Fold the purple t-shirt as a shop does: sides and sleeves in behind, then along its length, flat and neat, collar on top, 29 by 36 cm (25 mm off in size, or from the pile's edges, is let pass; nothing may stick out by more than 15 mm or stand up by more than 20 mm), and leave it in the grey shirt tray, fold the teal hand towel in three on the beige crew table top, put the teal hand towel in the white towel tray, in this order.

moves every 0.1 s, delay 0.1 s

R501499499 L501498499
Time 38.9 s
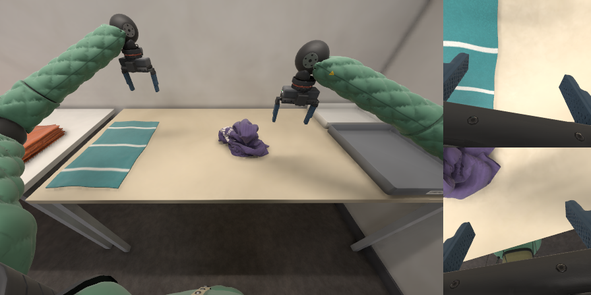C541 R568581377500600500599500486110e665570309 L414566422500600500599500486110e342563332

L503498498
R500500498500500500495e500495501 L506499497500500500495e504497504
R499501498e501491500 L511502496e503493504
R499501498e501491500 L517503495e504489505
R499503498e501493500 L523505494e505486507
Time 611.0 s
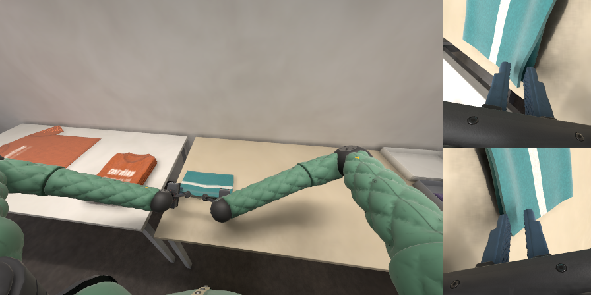C541 R507681355509573568509432573018e618599339 L447681364510573568490568428018e332581314

R500493494497500500500 L500493494498500501500
R499490490495500501504 L499489490495500501504
R499488489493500501500 L499487489493500501500
R500489489494500501500 L500489489493500501500e499488502
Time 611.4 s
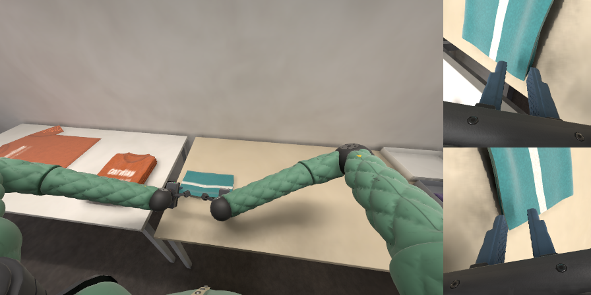C541 R506678353508576564509435576026e619597339 L447678361509576564490565425026e331579313

R500492493496500500500 L501493493
L501496497
hold
hold
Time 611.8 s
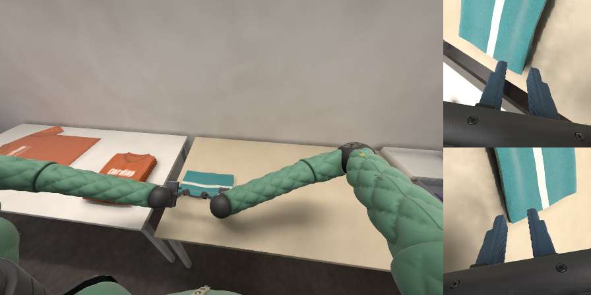C541 R506676351508579560509439579026e620596340 L446676360508579560489561421026e330576313

hold
hold
R500497500497500501506 L502497499496500500506
R500496501493500501512 L504496500493500501511
R499494502489500502500 L506494502490500502500
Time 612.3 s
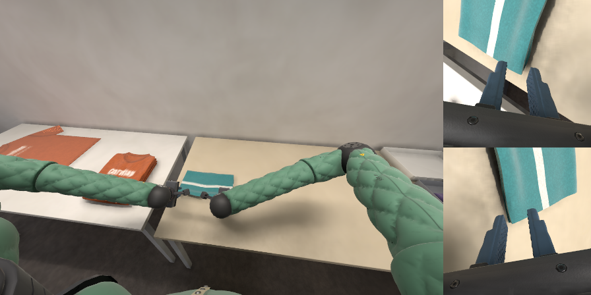C541 R506676351508580559510440580026e620596340 L447676360509580559489559420029e330576314

R498494502487500502510 L507494502487500502506
R498492503486500502500e505488501 L507492502485500502500
R498492503485500502505 L507492501485500502506
R498491503484501502500 L508491501484500502500
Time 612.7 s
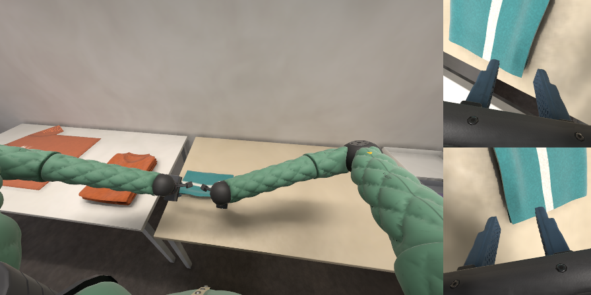C541 R505674352506589544511455589043e623592339 L449674361506589544488545411043e333571318

R498492502484500502506 L508491501484500502506
R497491502485500502500 L507491502485500502500e514486519
R497491503486500502506 L507491501486500502505
R498493502488500502500 L506492500488500502500
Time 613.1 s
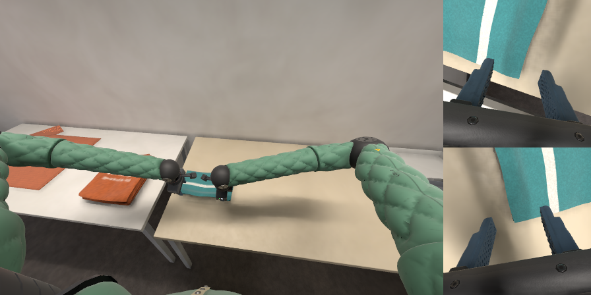C541 R504671353503597523512476596054e625589339 L452671361504597524487524404055e337566324

R499495501491500501500 L505494499491500502500
R500496500 L503496499495500501500
R500497499498500500500
hold
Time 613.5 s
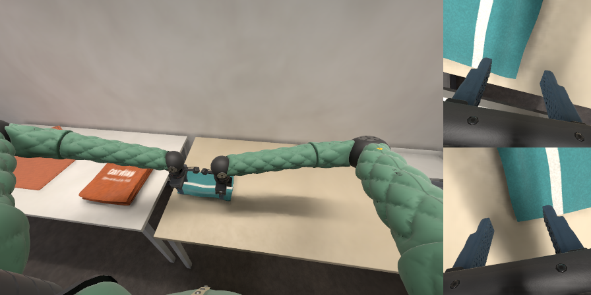C541 R503669354502599510513489599060e624588339 L453669362502599511486511402060e340563328

hold
hold
hold
hold
R502500499 L501499499
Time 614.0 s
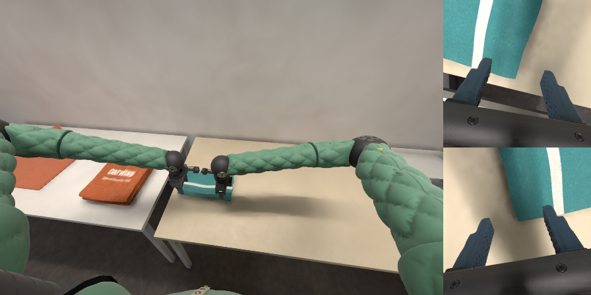C541 R503669354502600510513490599060e625589339 L453669362502599510486511401060e340563328

hold
L501499499
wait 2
R500502499501500500497 L501502500500500500497
R500506500502500500494 L500506500501500500494
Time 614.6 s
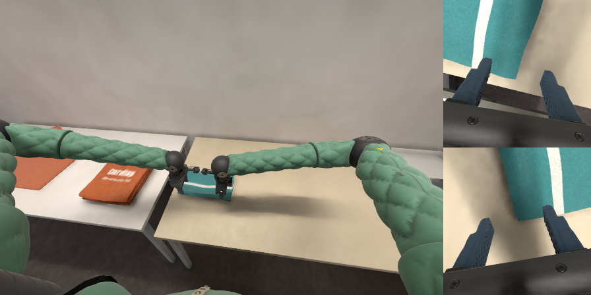C541 R503669354502600510513490599060e625589339 L453669362502599510486511401060e340563328

R499511500502500500500 L500512501502500500500
R499515500503500500496 L500516502503500500497
R499519501503500500500 L500520502503500500500
R500520501503500500497 L500520502503500500497e505509506
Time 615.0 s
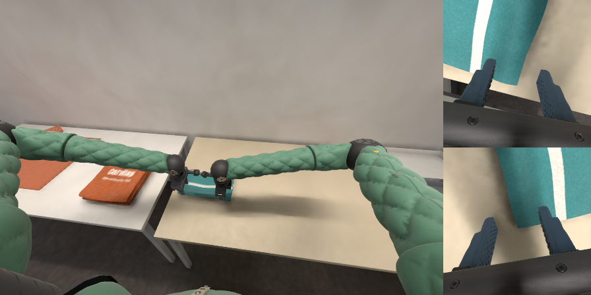C541 R502675355502599513513487598051e624591338 L453675363502599513486513402051e341566329

R500518501 L500518501e505508506
R500516500502500500500 L501515501502500500500e506508506
R500512499 L501512500e505507505
R500510499 L501510499e505506505
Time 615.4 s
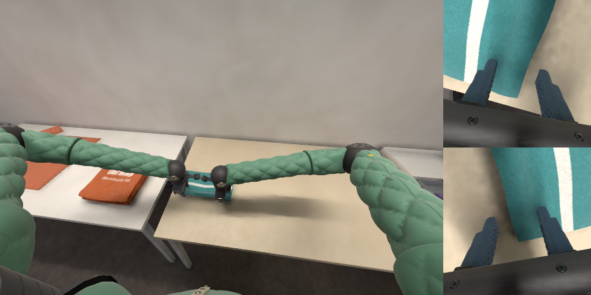C541 R502682356502599516513484598048e622596338 L453682364502599516486516402048e343569330

R501509499 L500509498e504506504
R501508499 L501508498e504506504
R501507499 L501506499e503503504
R501506499500500500503 L501505499500500500503
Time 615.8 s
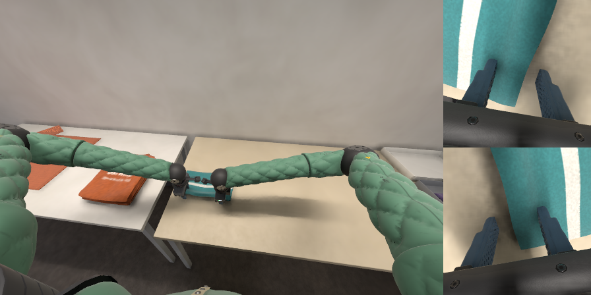C541 R502686356502599516513484598048e622598337 L453687364502599516486516402048e344571331

R501504499500500500503 L501504499500500500503
R501502499500500500503 L501502499500500500503
R501500499500500500495 L500501499500500500497
R501500499500500500491 L500500499500500500490
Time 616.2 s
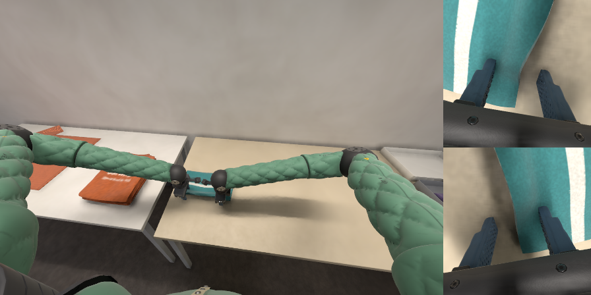C541 R502688356503599516513484598051e622599337 L453688364502599516486516402046e344572332

R501500500501500500500 L501500500501500500500
R501500501502500500494 L501500501502500500495
R501499501502500500500e497498502 L501500501502500500500
R501499501502500500495 L501500501502500500495
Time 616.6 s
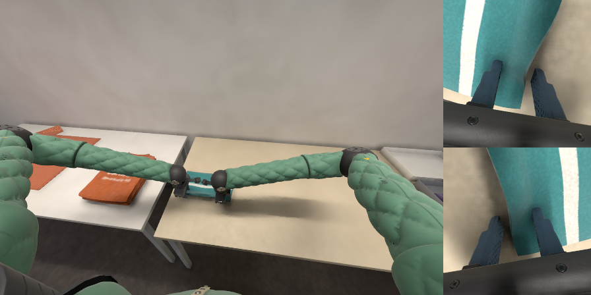C541 R502688356503598518513482598036e622599337 L453688365503598518486518403036e344572332

R501499502503500500500 L501500502503500500500
R501500502503500499496 L500500502503500500494
R501500502503500499500 L500499502503500499500
R501499502504500499493 L501500502504500499494
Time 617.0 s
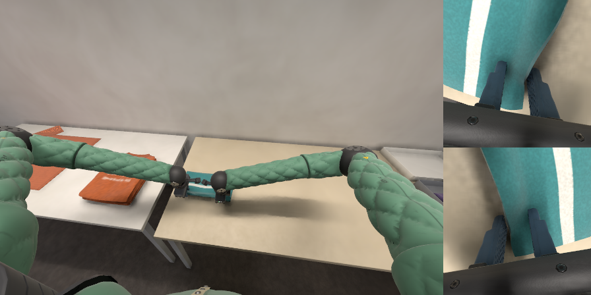C541 R502688358503598522512478597027e621598338 L453688366503597522486522403026e344573331

R501499502505500500500 L501500502505500500500
R501499502506500500493 L501500502505500500492
R502500502506500499500 L501500502506500500500
R501500502507500499494 L500500502507500499492
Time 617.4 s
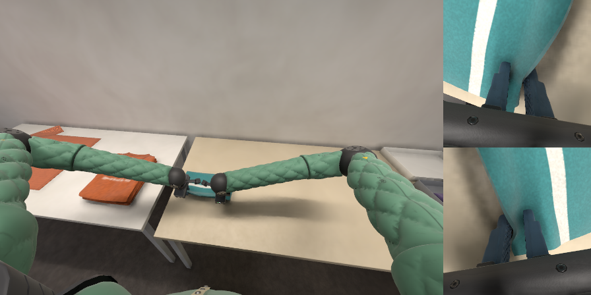C541 R502688359504596529512471595016e621599338 L453688367504596528487529405018e343574330

R501499503509500499500 L500500502509500499500
R501499502510500499500 L500500503510500499500
R501500501507500499500
L501499500
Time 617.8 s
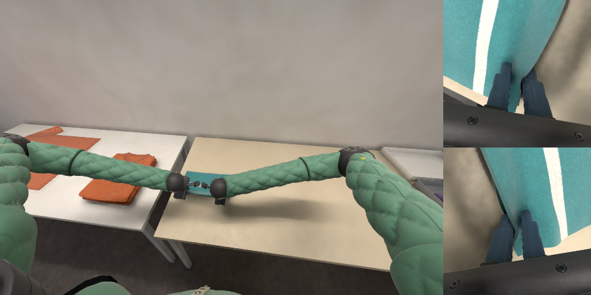C541 R503688360505592540512460591012e620599338 L454688368506592540487540409016e342577328

L501499500501500500500
R501499499500500500494 L501499500501500500490
hold
hold
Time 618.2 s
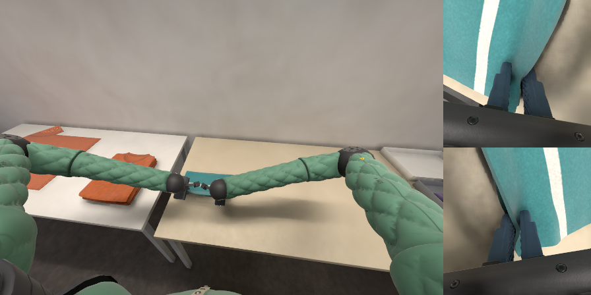C541 R503688360505591541512459590006e620600338 L454688368506591541487541410015e341578328

hold
L500500499500500500493
L500500499500500500493
R500500499500500500490
hold
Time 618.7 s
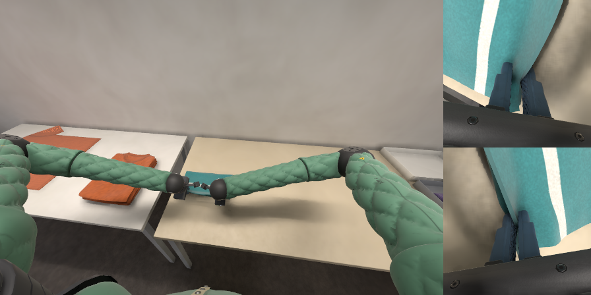C541 R503688360505591541512459590006e620600338 L454688368506591541487541410014e341578328

hold
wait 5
R501500497
R500500495
R500500493
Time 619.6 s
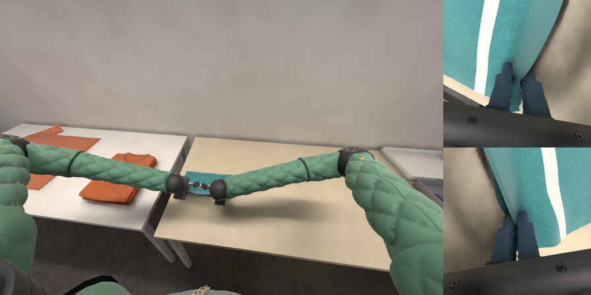C541 R503688360505591541512459590005e620600338 L454688368506591541487541410014e341578328

R500500491
R500500490e496500502
R500500490
R500500492
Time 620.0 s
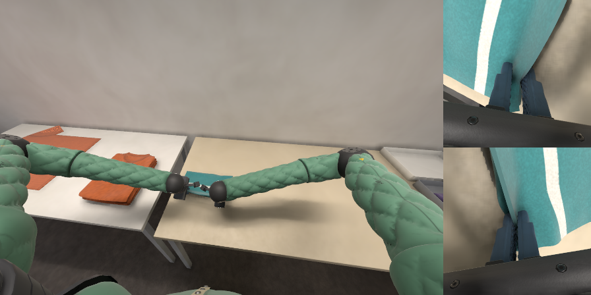C541 R502688357505591541512459590005e619600338 L454688368506591541487541410014e341578328

R500500493499500499515
R501497495498500499504
R501495495497500500511
R501491497495500501500
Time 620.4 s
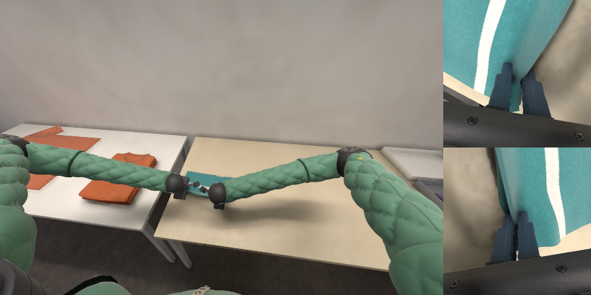C541 R502687355506591540512459591012e619600338 L454688368506591541487541410014e341578328

R500489497494500501512
R500489499492500501500
R500491499490500501510
R501490501489500501500
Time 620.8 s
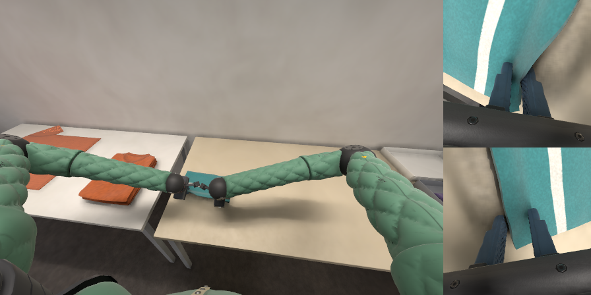C541 R502684354505594533512467594027e620598338 L454688368506591541487541410014e341578328

R501491501489500502511
R501493501490500502500
R501495500492500501500
hold
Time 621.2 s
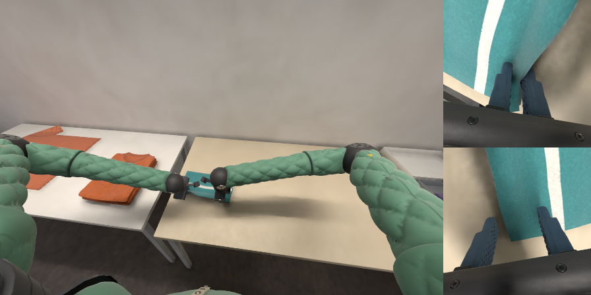C541 R502681355502598518513482598048e622595338 L454688368506591541487541410014e341578327

hold
hold
R501502499
R501506498499500500500
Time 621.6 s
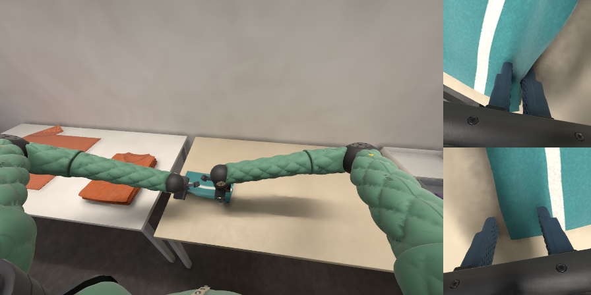C541 R502680355502599514513486598048e623595338 L454688368506591541487541410014e341578327

R501509497
R501511497e497505500
R501512497499500500500
R501511497
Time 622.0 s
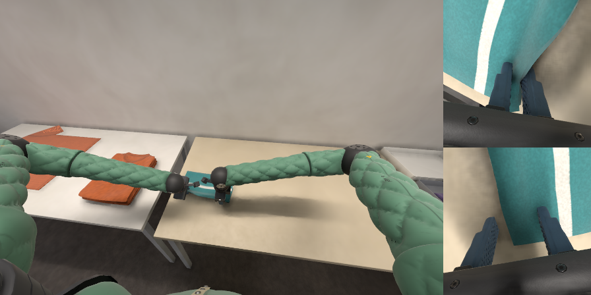C541 R502685355502599513513487598048e622597338 L453688368506591541487541410014e341578327

R500510497
R500508497499500501500
hold
R501502498500500500495
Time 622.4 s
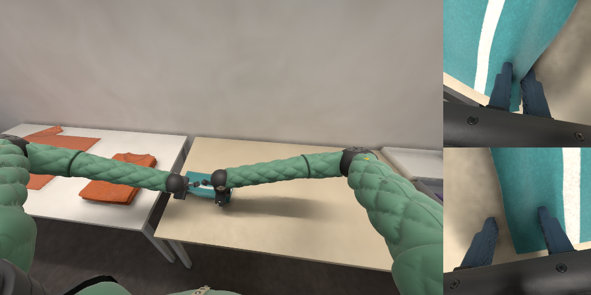C541 R502688354502599512513488598049e621599337 L454688368506591541487541410014e341578327

R501502499
R501502500500500500494
R501502501500500500500
R501502501501500500495
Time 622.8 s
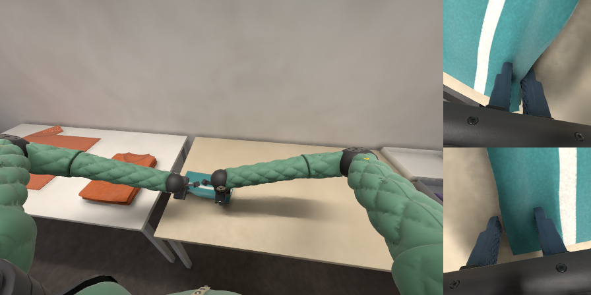C541 R502688355502599513513487598040e622599337 L454688368506591541487541410014e341578328

R501502502
R501502501501500500494
R501502502501500500500
R501503501502500500495
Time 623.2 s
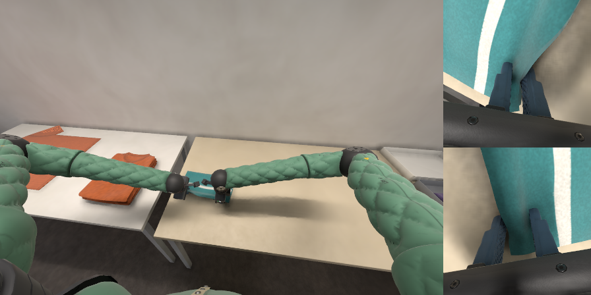C541 R502688356502599515513485598030e621599338 L453688368506591541487541410014e341578328

R502502502502500500500
R502502501502500500494
R501502502502500500500
R501503502503500499493
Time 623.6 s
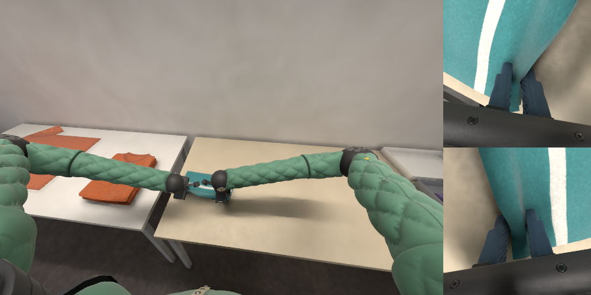C541 R502688357503598518513481597023e622599338 L454688368506591541487541410014e341578328

R501502502504500499500
R501502502504500499490
R502503502505500500500
R502502501506500500492
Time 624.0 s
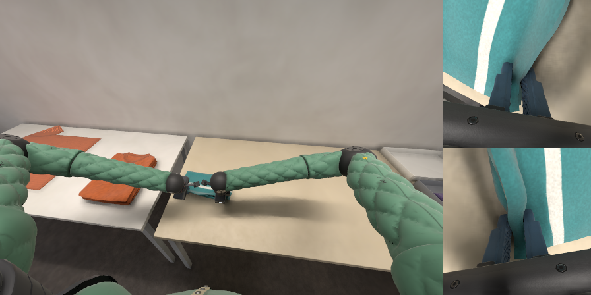C541 R502688358504597524513476596016e621599338 L454688368506591541487541410014e341578328

hold
R502502500502500499492
hold
hold
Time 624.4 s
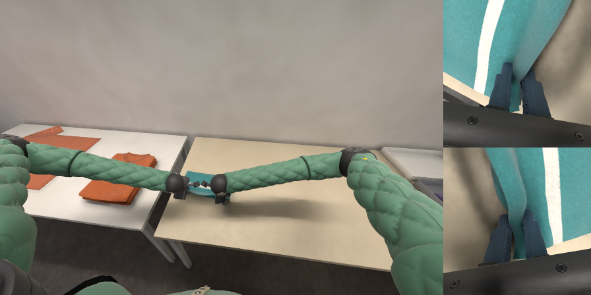C541 R502688358504596528512471595015e621599338 L454688368506591541487541410014e341578328

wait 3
R502500501 L500497500499499500500
R502497501501500500500 L500494500498499501500e503494505
R502492502502500499500 L501491501497500501500e504492506
R502487503503500499500 L502487502497500501500e503489506
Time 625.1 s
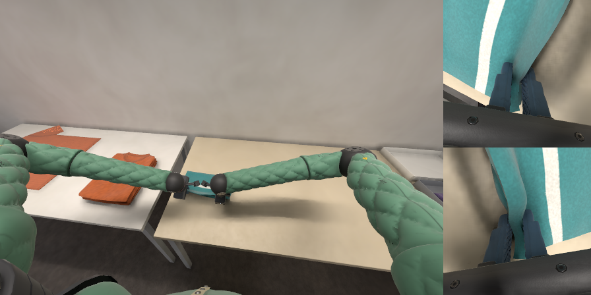C541 R503688358504596529512471595015e621599338 L454687368506592540488540409013e341577328

R501483504504500499500 L502485502496500501500
R501481505504500500500 L502482504496500501500
R501480506501500500500e501487504 L502481506496500501500
R502479510498500500500e502485504 L502479510497500500500
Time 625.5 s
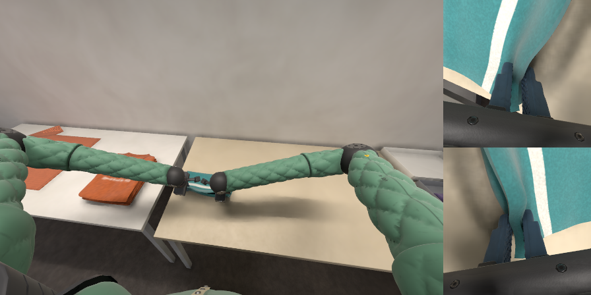C541 R503682360505594533512466593015e621596338 L454682370505594535487535407013e342572329

R503478515497500500500e502484504 L503478514496500500500
R503477519496500501500e503484503 L503477517496500501500
R504475521496500501500 L503475519496500501500
R504474521496500501500 L503474519497500501500
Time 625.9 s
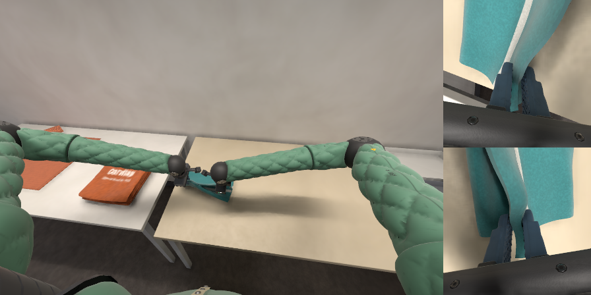C541 R504674366504595530512470595015e623589340 L455674375505595530487530405013e343567330

R503475521496500500500 L503474518496500501500
R503474520496500500500 L503475518496500501500
R503473521496500501500 L503473519496500500500
R504474520496500501500 L504474518496500500500e509486511
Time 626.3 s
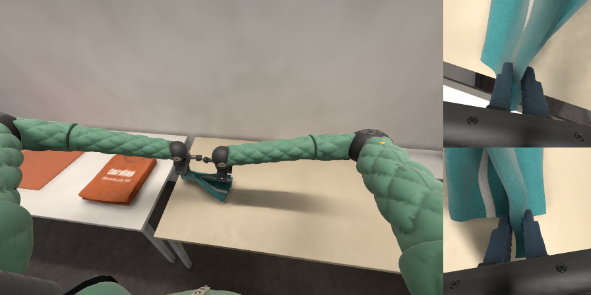C541 R505664375504597524512476596015e624582341 L456664383503597524487524404012e344561332

R503474518496500501500 L504474516496500501500
R502475514497500500500 L503474512496500501500
R502477509497500500500 L501475507497500501500
R501475506497500500500 L501475503498500500500
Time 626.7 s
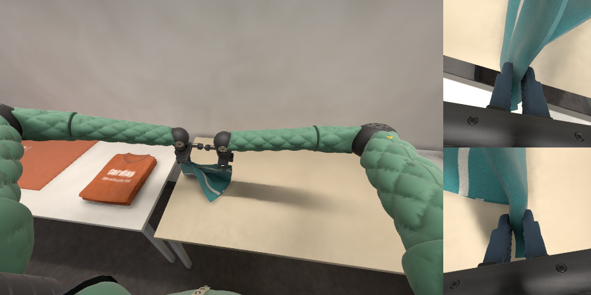C541 R506654383503598518512481597015e624577341 L457654390503598518486518403012e346555334

R501474504497500501500 L501474502498500500500
R501475502498500500500e498488503 L501475501497500501500e506489505
R502477502498500500500e498487503 L501477501497500501500
R501478503498500500500e497490503 L501478501
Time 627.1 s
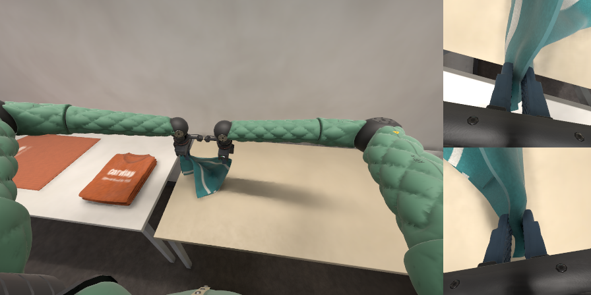C541 R506644385502599515512485598015e625572342 L457644392502599515486515402012e346551334

R501484502 L501483500498500500500
R500489500499500500500 L501489499
R501494499 L501494499
hold
